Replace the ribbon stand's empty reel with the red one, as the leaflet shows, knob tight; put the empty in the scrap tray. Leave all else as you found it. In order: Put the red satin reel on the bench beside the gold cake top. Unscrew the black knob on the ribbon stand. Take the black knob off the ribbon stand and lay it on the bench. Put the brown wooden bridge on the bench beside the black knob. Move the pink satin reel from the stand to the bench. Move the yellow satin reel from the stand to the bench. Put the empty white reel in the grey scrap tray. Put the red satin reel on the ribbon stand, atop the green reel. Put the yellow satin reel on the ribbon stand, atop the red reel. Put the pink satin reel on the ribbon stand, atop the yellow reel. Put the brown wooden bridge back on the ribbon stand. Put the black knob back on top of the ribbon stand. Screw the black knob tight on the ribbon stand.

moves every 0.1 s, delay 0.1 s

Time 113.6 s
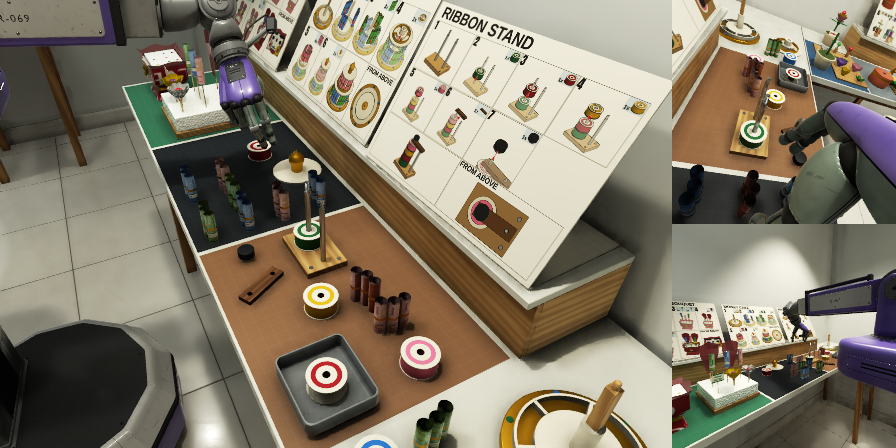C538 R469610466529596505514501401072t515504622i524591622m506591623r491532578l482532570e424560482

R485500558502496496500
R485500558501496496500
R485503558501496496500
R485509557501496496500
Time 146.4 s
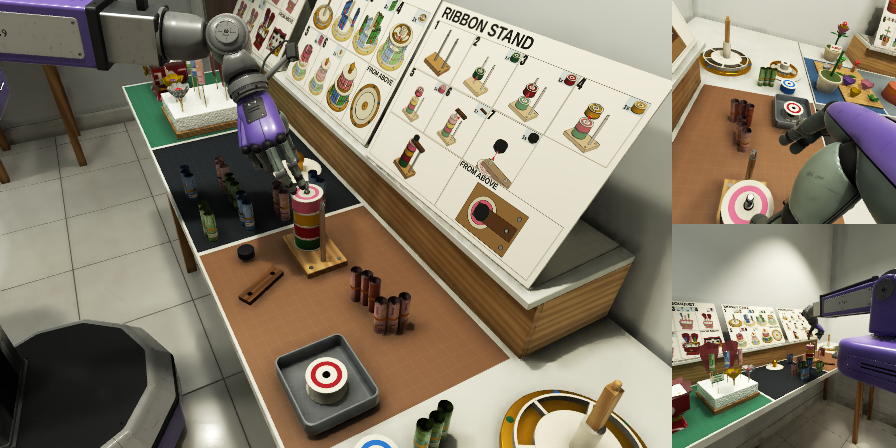C538 R484609425537593504514499401073t515504622i523591622m506592623r491531576l482531566e434562449

R476504464496483506500
R479509469496483507500
R483515475496483507500
R488521481496483507500
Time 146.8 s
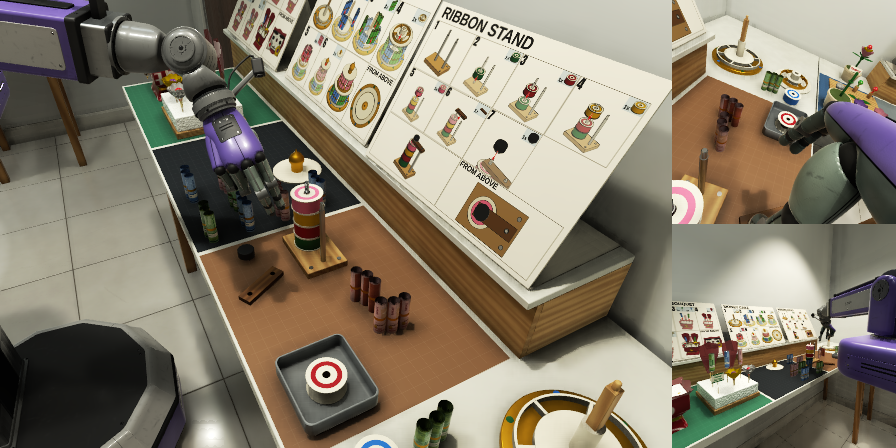C538 R475611411527596507537496407073t515504622i523591622m506592623r491532578l482532570e423562435

R492525486495483506500
R495530491495483507500
R496533495496483507500
R499536498496482507500
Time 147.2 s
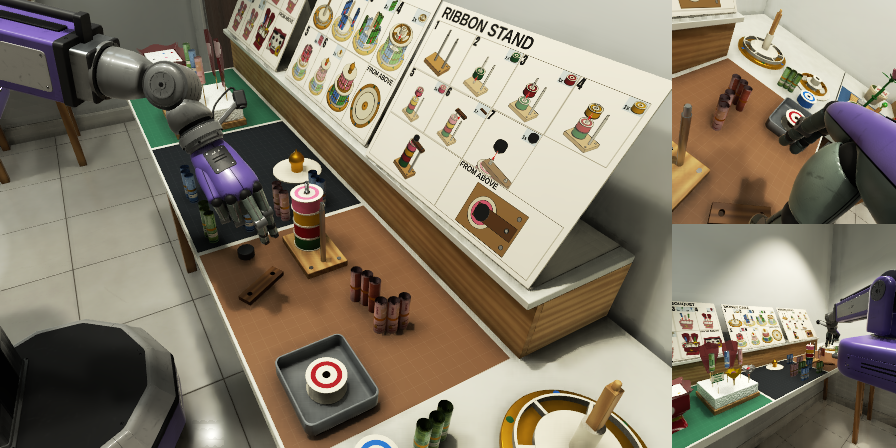C538 R471621404516599506559495419073t515504622i523591622m506592623r491532578l482532570e419569427

R500538499496483506500
R501538500496483506500
R500536501497484506500
R500528501498488505500
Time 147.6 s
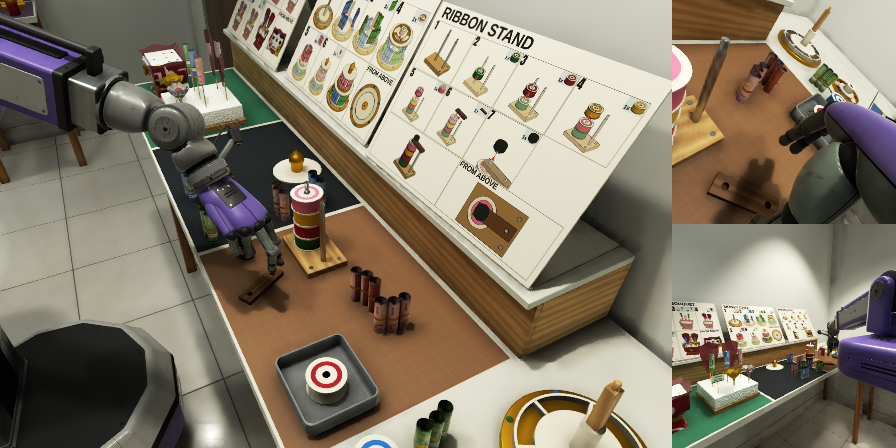C538 R470636404506600503577497436073t515504622i523591622m506592623r491532578l482532570e421580424

R500520500498491503500
R500510500499495502500
hold
hold
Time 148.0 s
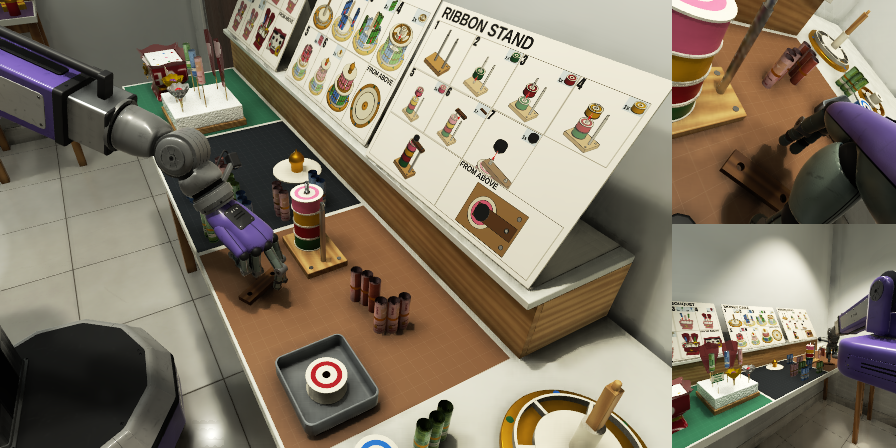C538 R470645404500600500585500447073t515504622i523591622m506592623r491532578l482532570e422587422

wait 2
Ri500501500m500499500
Rt500497500i498504499m499487498
Rt500492500i495508498m499466489
Rt500488500i494511497m500454475
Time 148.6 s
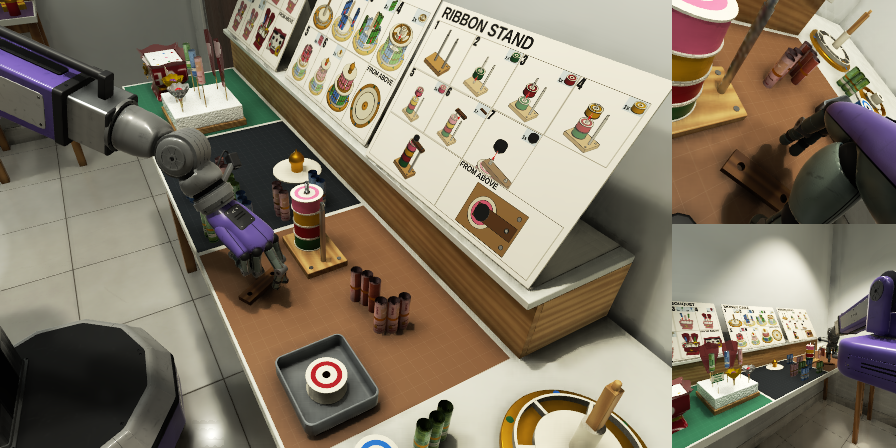C538 R470645404500600501585500447072t515502622i522593622m505584622r491532578l482532570e422587422

Rt500489500i494509497m501460468
hold
Rm501491487
Rm500497494
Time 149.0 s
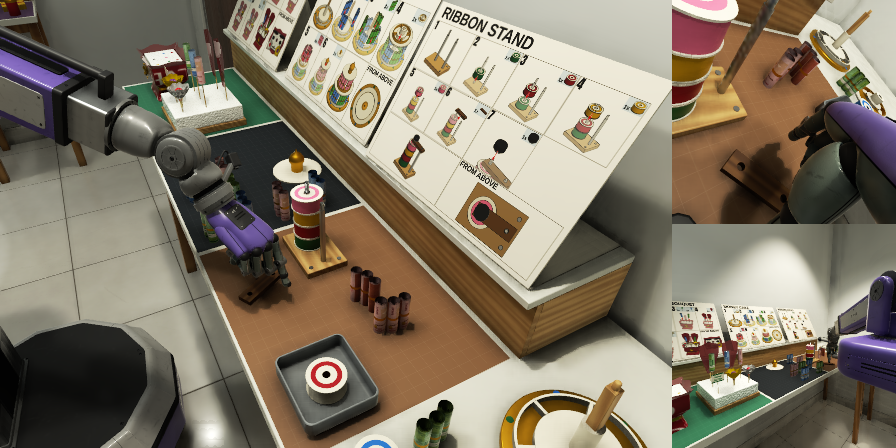C538 R470645404500600501585500447066t515490622i516603619m506538591r491532578l482532570e422587422

hold
R499502500t500504500i500497501
R499505500500501500500t500507500i500494502
R499507500t500510500i500491503
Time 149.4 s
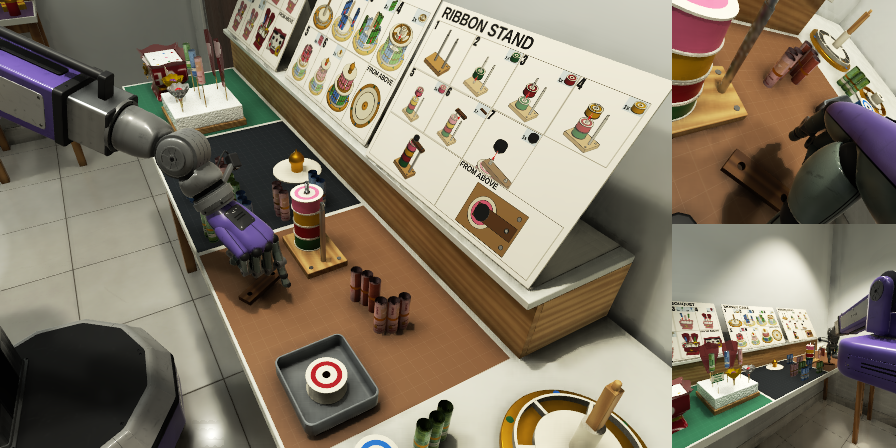C538 R470646404500600501585500447063t515492622i515602619m506537587r491532578l482532570e422587422

R499508500500501500500t500510499i500490502
R499509500500501500500t500509498i500490497
R499509500500501500500t500510492i500490492
R499508500500501500500t500511487i500490487
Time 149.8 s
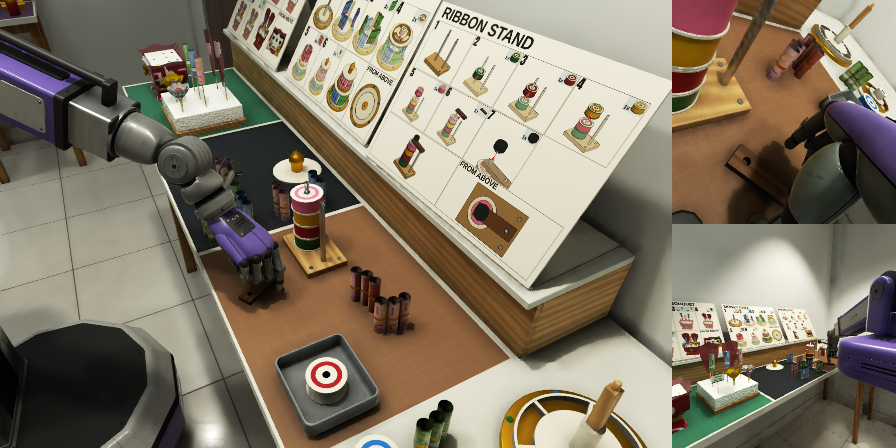C538 R470649404500600500584500446044t515504621i515589620m506537587r491532578l482532570e422590422

R499507500500501500500t501509487i501490487
R499508500500501500500t501509490i501491491
R499509500500501500500t501505496i501496496
R499509500t501505497i501497498
